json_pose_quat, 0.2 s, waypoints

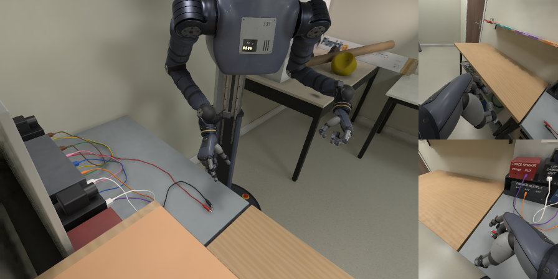R 294 -131 142, 37 49 -79, 73 -68 -9, 56, tips 16 -2 125, 15 96 126, 6 44 74, -10 40 66, -21 39 59. L 336 241 269, 19 -74 -64, -97 -25 0, 11, tips 18 -29 107, 17 -65 108, 6 -43 74, -10 -40 66, -21 -39 59. Base. Camera 952 -365 786, -78 21 -59, 22 97 6
{"right": {"position": [0.294, -0.131, 0.142], "rotation": [0.165, -0.873, -0.364, -0.278], "gripper": 0.056, "thumb": [0.016, -0.002, 0.125], "index": [0.015, 0.096, 0.126], "middle": [0.006, 0.044, 0.074], "ring": [-0.010, 0.040, 0.066], "little": [-0.021, 0.039, 0.059]}, "left": {"position": [0.336, 0.241, 0.269], "rotation": [0.258, 0.715, -0.557, 0.334], "gripper": 0.011, "thumb": [0.018, -0.029, 0.107], "index": [0.017, -0.065, 0.108], "middle": [0.006, -0.043, 0.074], "ring": [-0.010, -0.040, 0.066], "little": [-0.021, -0.039, 0.059]}, "base": [0.000, 0.000, 0.000]}

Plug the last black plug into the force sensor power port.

{"right": {"position": [0.297, -0.133, 0.125], "rotation": [0.131, -0.903, -0.316, -0.260], "gripper": 0.065, "thumb": [0.015, -0.009, 0.124], "index": [0.015, 0.102, 0.125], "middle": [0.006, 0.043, 0.073], "little": [-0.022, 0.039, 0.059]}, "left": {"position": [0.336, 0.240, 0.269], "index": [0.017, -0.066, 0.108], "middle": [0.006, -0.044, 0.074], "ring": [-0.010, -0.041, 0.066]}}
